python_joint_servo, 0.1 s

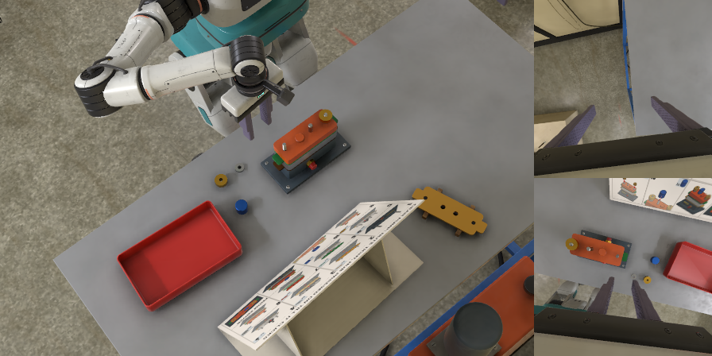R joints 128 56 -99 111 -63 104 52, 378 -260 1086, 0 0 -100, 7 -100 0, 41. L joints -35 134 26 72 129 -86 4, 493 453 1059, 0 0 -100, 0 -100 0, 128. Torso joints 329. Base. Camera 1082 -727 2562, -36 24 -90, 65 76 -6
right.servo_j([2.227, 0.984, -1.732, 1.930, -1.094, 1.807, 0.907])
right.gripper.move(0.041)
left.servo_j([-0.611, 2.345, 0.450, 1.253, 2.248, -1.500, 0.066])
left.gripper.move(0.128)
torso.move(0.329)
base.move(0.000, 0.000, 0.000)

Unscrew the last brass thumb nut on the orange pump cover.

right.servo_j([2.226, 0.919, -1.743, 1.902, -1.082, 1.778, 1.099])
